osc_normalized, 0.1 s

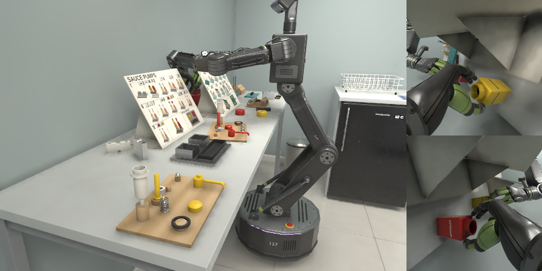R 582 -92 120, 41 20 -89, -47 88 -2, 60, tips 15 10 124, 24 84 125, 6 84 125, -10 40 66, -22 39 60. L 574 127 119, 31 -18 -93, 58 81 4, 59, tips 15 -10 125, 24 -84 125, 6 -84 126, -10 -40 66, -21 -39 60. Base. Camera 4 1635 372, 28 -91 -31, -96 -29 0

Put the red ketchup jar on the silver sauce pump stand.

[0.000, 0.000, 0.000, 0.000, 0.000, 0.000, 0.25, 0.000, 0.059, -0.012, -0.006, -0.032, 0.000, 0.000, -0.026, -0.006, 0.000, 0.000, -0.006, 0.000, 0.000, -0.006, 0.000, 0.000, 0.000, 0.000, 0.000, 0.000, 0.01, -0.006, 0.042, 0.006, 0.000, 0.000, 0.000, 0.000, -0.004, 0.006, 0.000, 0.000, 0.012, -0.006, 0.000, 0.013, 0.000, 0.000, 0.000]
